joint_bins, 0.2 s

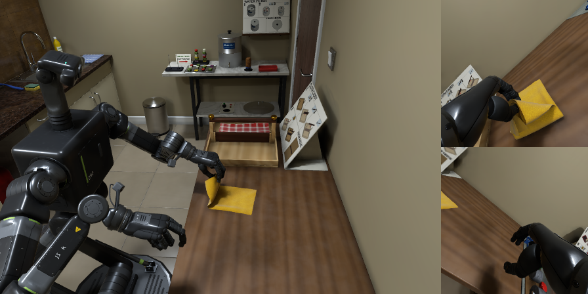R joints 26 67 -7 144 47 -79 48, 416 -273 182, 34 3 -94, 94 8 34, 47, tips 15 15 125, 24 78 126, 7 78 126, -10 40 66, -21 39 59. L joints 38 25 -38 127 6 -92 40, 494 116 98, 34 1 -94, -94 9 -34, 0, tips 16 -43 122, 23 -55 125, 6 -55 124, -10 -43 56, -22 -42 51. Torso joints 249. Base. Camera 635 -801 833, -11 84 -54, 99 10 -4

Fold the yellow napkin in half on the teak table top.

128 128 128 128 128 128 128 126 128 128 128 128 128 128 128 128 128 128 128 128 128 128 128 136 124 130 120 139 118 124 0 128 128 128 128 128 128 128 128 128 128 128 128 128 128 128 128 128 128 128
